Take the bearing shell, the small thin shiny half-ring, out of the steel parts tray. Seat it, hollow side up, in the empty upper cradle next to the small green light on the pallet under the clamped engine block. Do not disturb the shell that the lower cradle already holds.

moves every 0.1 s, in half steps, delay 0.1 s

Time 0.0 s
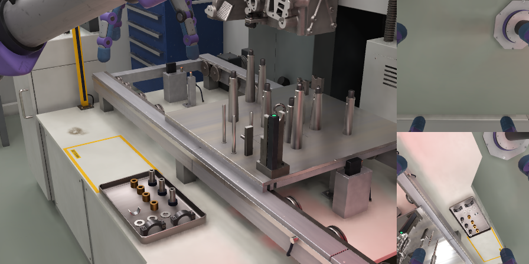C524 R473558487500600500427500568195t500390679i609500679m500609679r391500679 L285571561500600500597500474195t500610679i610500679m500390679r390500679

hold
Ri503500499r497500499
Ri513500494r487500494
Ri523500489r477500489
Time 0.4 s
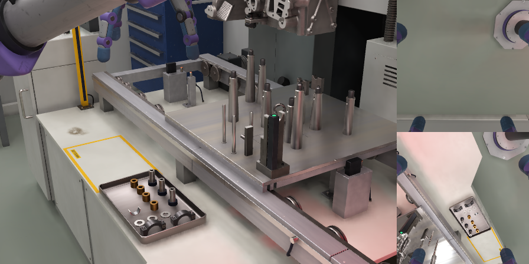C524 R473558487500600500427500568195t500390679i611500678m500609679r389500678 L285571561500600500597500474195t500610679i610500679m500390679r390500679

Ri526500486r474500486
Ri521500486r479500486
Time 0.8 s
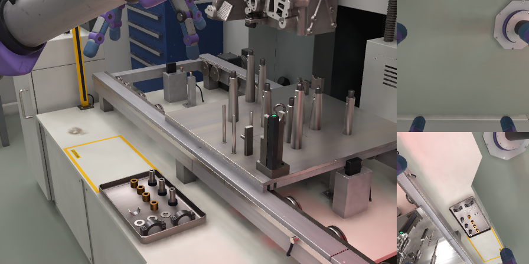C524 R473558487500600500427500568195t500390679i639500663m500609679r361500663 L285571561500600500597500474195t500610679i610500679m500390679r390500679

hold
Rt500501500m500499500
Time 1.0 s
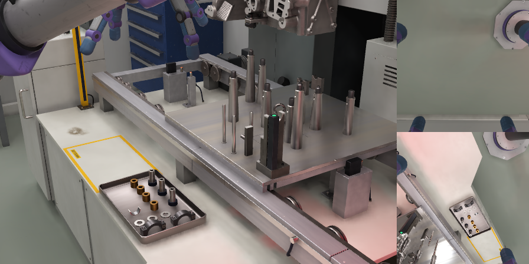C524 R473558487500600500427500568195t500390679i645500659m500609679r355500659 L285571561500600500597500474195t500610679i610500679m500390679r390500679

R500522520500496508500t500512500m500488500
R501554548502488521500
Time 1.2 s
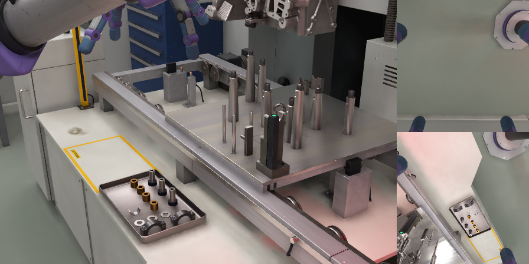C524 R473558488499600500427499568195t500391679i646500657m500608679r354500657 L285571561500600500597500474195t500610679i610500679m500390679r390500679

R504576568505486532500t500510500m500489500
R505578572508490535500t500506499m500490499
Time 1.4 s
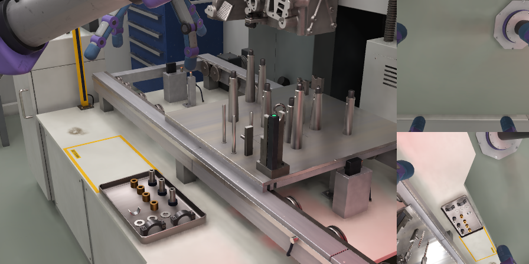C524 R473565494489599500424492564177t500402679i646500657m500598679r354500657 L285571561500600500597500474195t500610679i610500679m500390679r390500679

R507576571510494535500t500505500m500489500
R505572569515496534500t500506500m500489500
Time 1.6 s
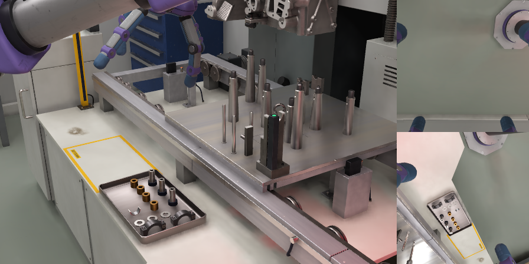C524 R473574501476597502424480561167t500405679i646500657m500592679r354500657 L285571561500600500597500474195t500610679i610500679m500390679r390500679

R504572568517498534500t500507500m500488500
R502570564522500532500t500508500m500489500
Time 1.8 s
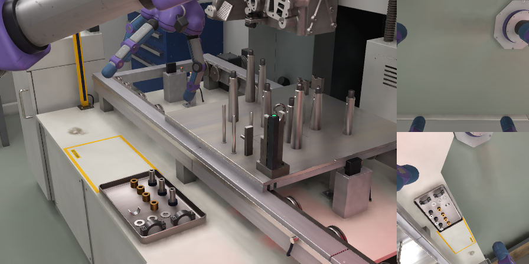C524 R473582508463593506426467559157t500409679i646500657m500585679r354500657 L285571561500600500597500474195t500610679i610500679m500390679r390500679

R501568559523502531500t500508500m500489500
R499568555526504531500t500508500m500488500
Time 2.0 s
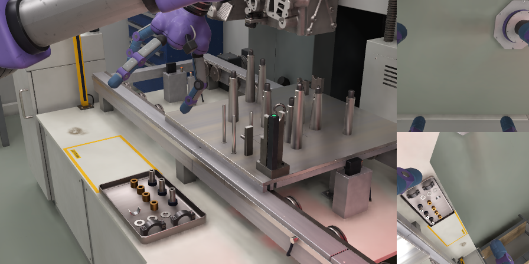C524 R473589515452587512431454556144t500414679i646500657m500578679r354500657 L285572561500600500597500474195t500610679i610500679m500390679r390500679

R498566551526506528500t500508500m500488500
R495564545527508527500t500508500m500488500
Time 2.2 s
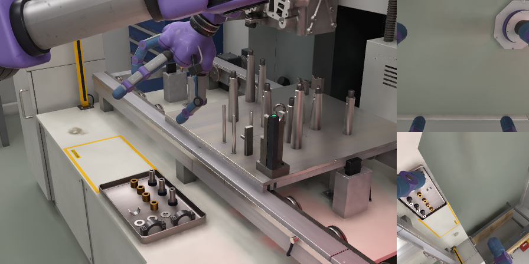C524 R472596520443580520438442552132t500419679i646500657m500571679r354500657 L285571561500600500597500474195t500610679i610500679m500390679r390500679

R495562540530510524500t500508500m500488500
R493562535531514522500t500508500m500488500
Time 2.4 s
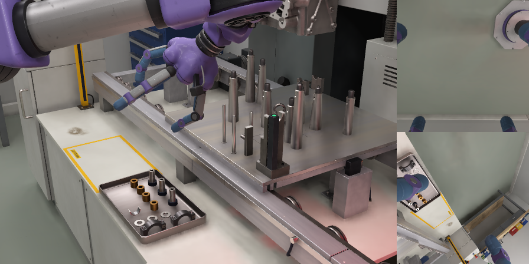C524 R471603525436571529445432548120t500424679i646500657m500564679r354500657 L285572561500600500597500474195t500610679i610500679m500390679r390500679

R495558531531516519500t500511500m500488500
R493556527530518518500t500512500m500488500
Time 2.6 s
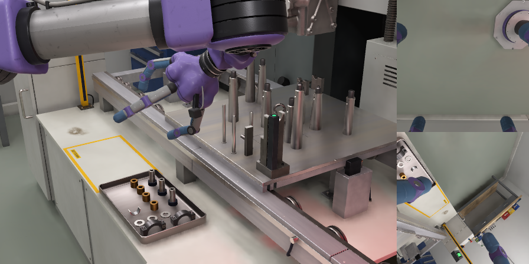C524 R471609529432562540453422542108t500430679i646500657m500557679r354500657 L285571561500600500597500474195t500610679i610500679m500390679r390500679

R495554523528520514500t500512500m500487500
R496548521526520511500t500512500m500487500
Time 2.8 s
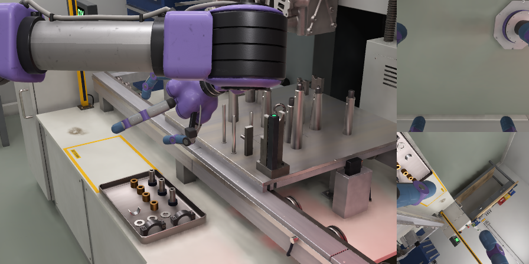C524 R470614531431553550461415536092t500438679i646500657m500550679r354500657 L285571561500600500597500474195t500610679i610500679m500390679r390500679

R495542517524522510500t500512500m500487500
R497540511524524507500t500512500m500487500
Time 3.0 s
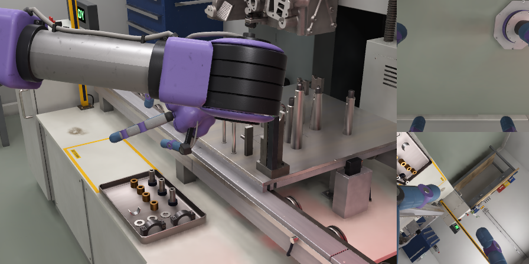C524 R470619534433545559467411531077t500445679i646500657m500542679r354500657 L285571561500600500597500474195t500610679i610500679m500390679r390500679

R500542508521526504500t500512500m500487500
R502542507520528503500t500512500m500494500
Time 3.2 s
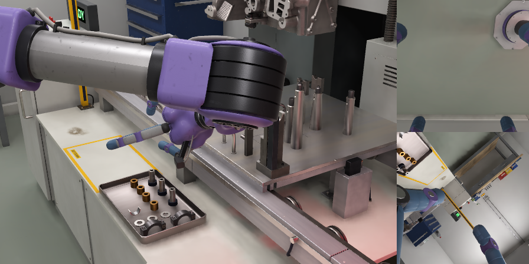C524 R469623535438538568471408526062t500453679i646500657m500534680r354500657 L285571561500600500597500474195t500610679i610500679m500390679r390500679

R503542506521532501500t500513500m500495499
R501542504518534498500t500513500
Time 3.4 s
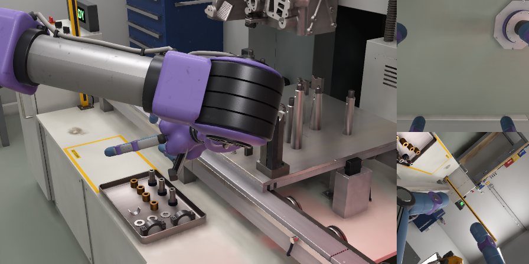C524 R470627536445532577475406522049t500461679i646500657m500530679r354500657 L285571561500600500597500474195t500610679i610500679m500390679r390500679

R501544501514536497500t500502499i500500501m500495498r500500501
R501542501510536496500t500507495i496500504m500484493r504500504
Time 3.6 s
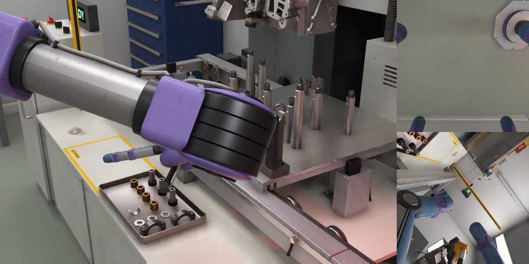C524 R471632536455527585477404518040t500469679i646500657m500528679r354500657 L285571561500600500597500474195t500610679i610500679m500390679r390500679

R503542500507538496500t500503499i499500501m500497499r501500501
R501542501503538494500t500511497i496500504m500490495r504500504
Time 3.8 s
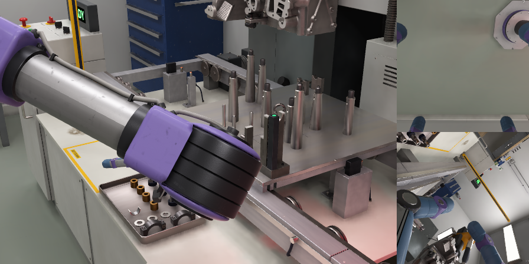C524 R471636537467525591478404518030t500471676i645500659m500520675r355500659 L285571561500600500597500474195t500610679i610500679m500390679r390500679

R500542503497538492500t500517493i493500505m500483489r507500505
R497540506493536490500t500519490i492500506m500477485r508500506
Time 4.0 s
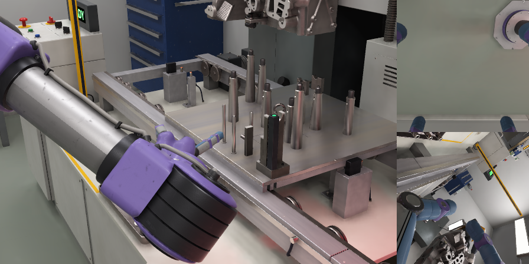C524 R472641537481524595478404520022t500476676i643500660m500518674r357500660 L285571561500600500597500474195t500610679i610500679m500390679r390500679

R494542509487532490500t500493505i504500496m500513507r496500496
R490544513482526493500
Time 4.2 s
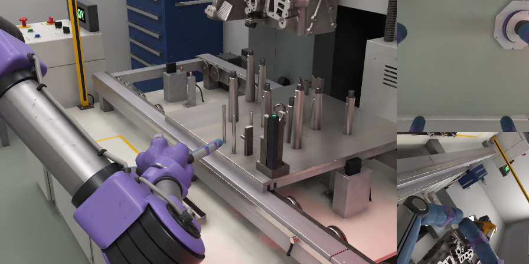C524 R472645537495528596478406526000t500488670i637500664m500504666r363500664 L285571561500600500597500474195t500610679i610500679m500390679r390500679

R485544516479522493500
R482544521476516493500
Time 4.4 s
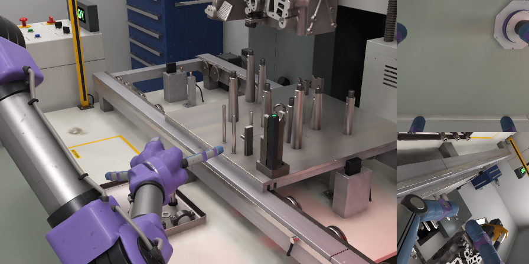C524 R472651539504534594478409534027t500475679i644500659m500522677r356500659 L285571561500600500597500474195t500610679i610500679m500390679r390500679

R479546527473512496500m500503501
R476548533470508499500t500500499
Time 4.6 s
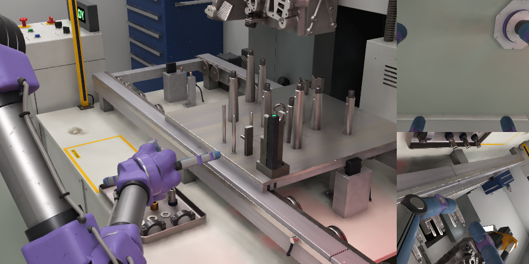C524 R470656541510542590478412543033t500473680i645500658m500526679r355500658 L285571561500600500597500474195t500610679i610500679m500390679r390500679

R472550537469504498500
R468554544466498498500
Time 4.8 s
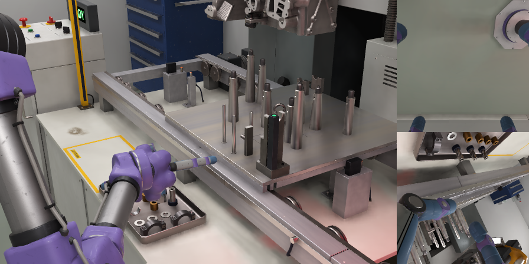C524 R467661545513551585479418553034t500473679i646500657m500527679r354500657 L285571561500600500597500474195t500610679i610500679m500390679r390500679

R465560553465494499500
R463560558463492500500
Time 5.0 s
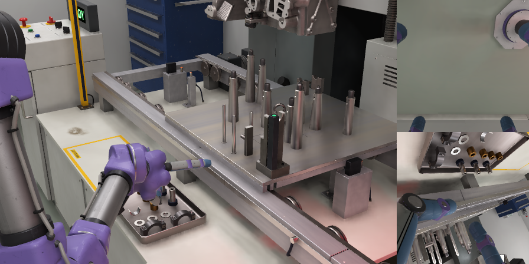C524 R463668550513561578477425562034t500473679i646500657m500527679r354500657 L285571561500600500597500474195t500610679i610500679m500390679r390500679

R463562561462492499500
R464562563460490498500
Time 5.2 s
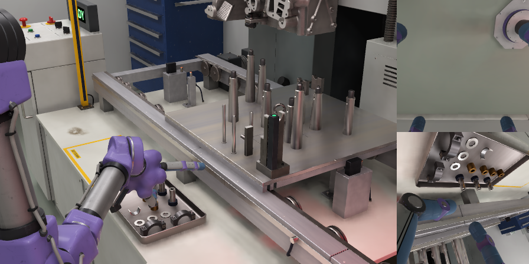C524 R459675556510571570475434571034t500473679i646500657m500527679r354500657 L285571561500600500597500474195t500610679i610500679m500390679r390500679

R465560561462490496500
R468558561463490495500
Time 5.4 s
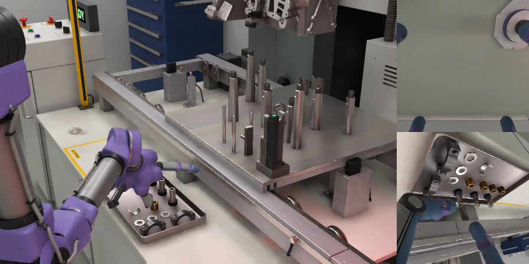C524 R455682562509580560471445578034t500473679i646500657m500527679r354500657 L285571561500600500597500474195t500610679i610500679m500390679r390500679

R470556560463492492500
R474552558463492489500
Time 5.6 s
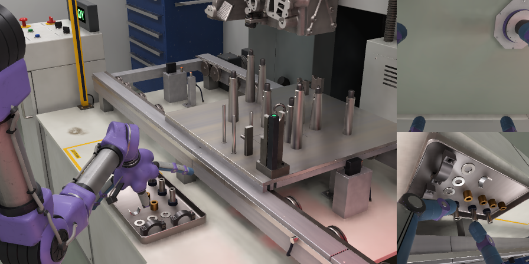C524 R452689568508587549467456583034t500473679i646500657m500527679r354500657 L285571561500600500597500474195t500610679i610500679m500390679r390500679

R477548555466492486500
R482544553471494483500
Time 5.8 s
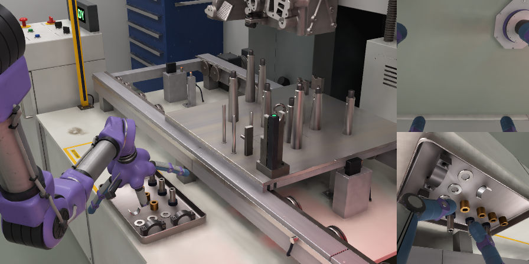C524 R449695574511592537462469587034t500473679i646500657m500527679r354500657 L285571561500600500597500474195t500610679i610500679m500390679r390500679

R487538548474494481500
R491532544479494479500
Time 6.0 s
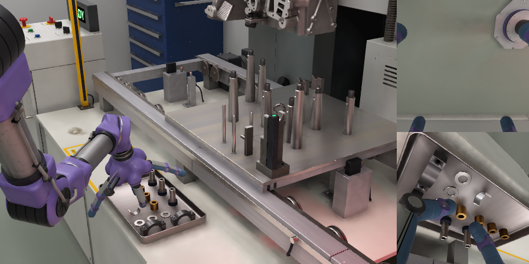C524 R448700579516595528459481589034t500473679i646500657m500527679r354500657 L285571561500600500597500474195t500610679i610500679m500390679r390500679

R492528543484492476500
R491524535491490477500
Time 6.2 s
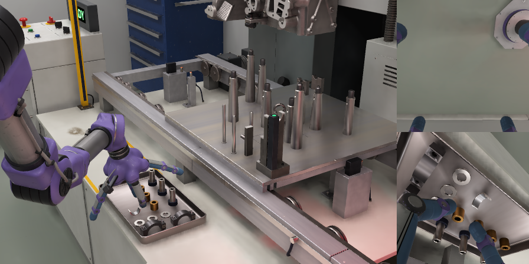C524 R447703584523595521455491589034t500473679i646500657m500527679r354500657 L285571561500600500597500474195t500610679i610500679m500390679r390500679

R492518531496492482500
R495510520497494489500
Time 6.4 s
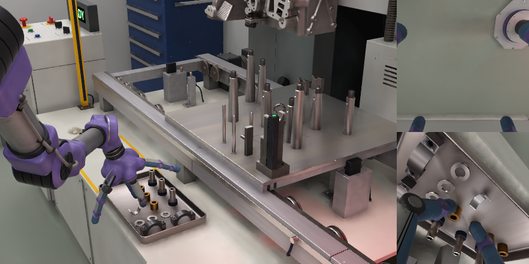C524 R446705587529594519451498587034t500473679i646500657m500527679r354500657 L285571561500600500597500474195t500610679i610500679m500390679r390500679

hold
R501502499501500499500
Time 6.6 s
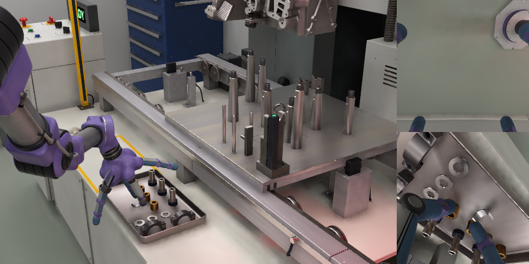C524 R445706589532593518449501586034t500473679i646500657m500527679r354500657 L285571561500600500597500474195t500610679i610500679m500390679r390500679

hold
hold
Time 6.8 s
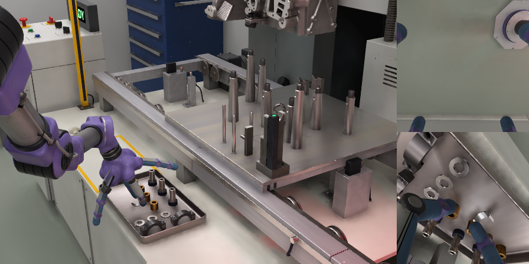C524 R446706589533593519449500586034t500473679i646500657m500527679r354500657 L285571561500600500597500474195t500610679i610500679m500390679r390500679

R495494514504492499500t500496500m500504500
R489492528507484496500t500494500m500506500
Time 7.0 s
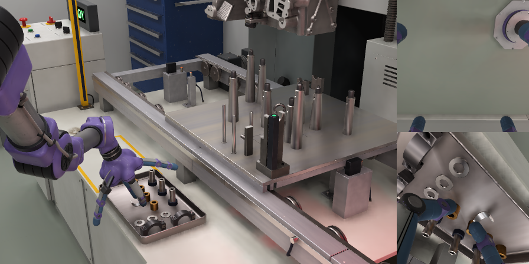C524 R446706589533593519449500586034t500473679i646500657m500527679r354500657 L285571561500600500597500474195t500610679i610500679m500390679r390500679

R484502540510476496500m500505500
R484516543511474494500
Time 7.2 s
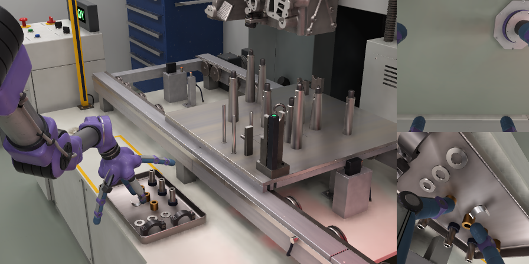C524 R444705593533591525443499582042t500469679i646500657m500531679r354500657 L285571561500600500597500474195t500610679i610500679m500390679r390500679

R486530534511476494500
R490536524510482496500
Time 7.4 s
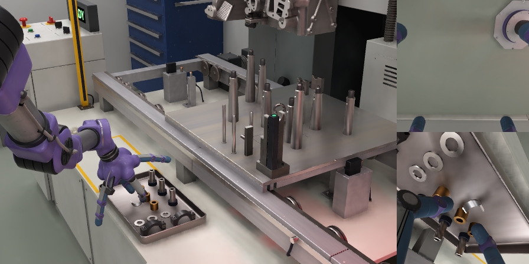C524 R442707598532590531435497576045t500468679i646500657m500532679r354500657 L285571561500600500597500474195t500610679i610500679m500390679r390500679

R494538511
R497532506
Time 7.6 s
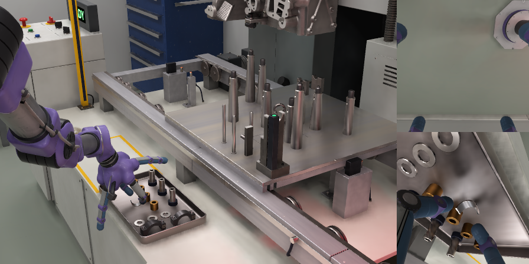C524 R442711600531588535431496572045t500468679i646500657m500532679r354500657 L285571561500600500597500474195t500610679i610500679m500390679r390500679

R500524503
R500514500
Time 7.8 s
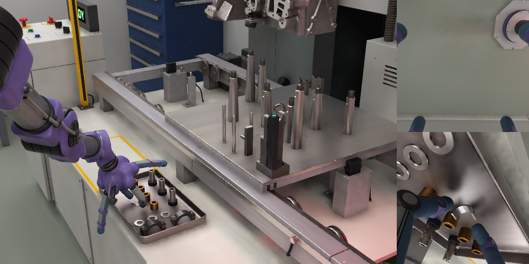C524 R441715600531588536431496572045t500468679i646500657m500532679r354500657 L285571561500600500597500474195t500610679i610500679m500390679r390500679

R500506500
hold
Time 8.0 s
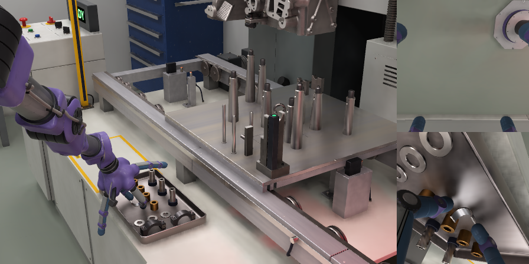C524 R441715601532588536431495572045t500468678i646500657m500532679r354500657 L285571561500600500597500474195t500610679i610500679m500390679r390500679

hold
R500500500t500504501m500495500
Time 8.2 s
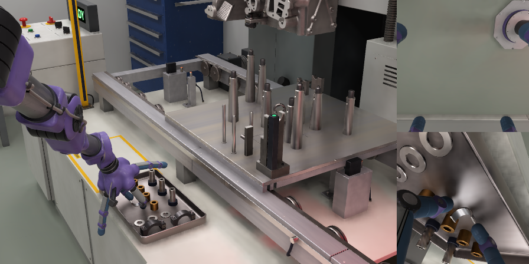C524 R441715601531588536431495572045t500468678i646500657m500532679r354500657 L285571561500600500597500474195t500610679i610500679m500390679r390500679

R500498500
R500498500t500505500m500495500
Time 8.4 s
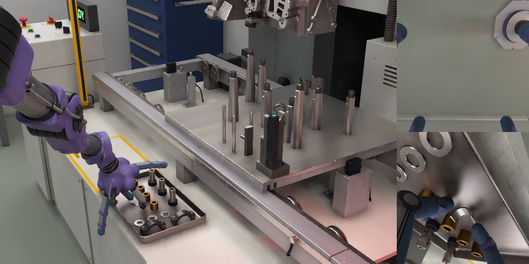C524 R441715601531588536431495572041t500470679i646500657m500530679r354500657 L285571561500600500597500474195t500610679i610500679m500390679r390500679

R500498500t500506500m500495500
R500498500500498500500t500506500m500495500
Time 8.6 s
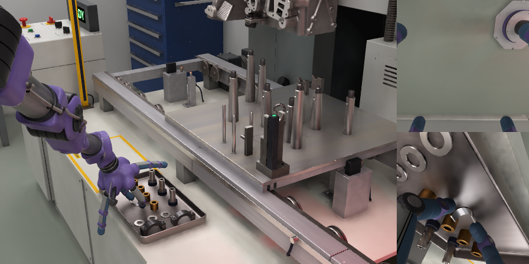C524 R441715601531588536431496572035t500472679i646500657m500527679r354500657 L285571561500600500597500474195t500610679i610500679m500390679r390500679

Rt500505500m500495500
Rt500506500m500494500
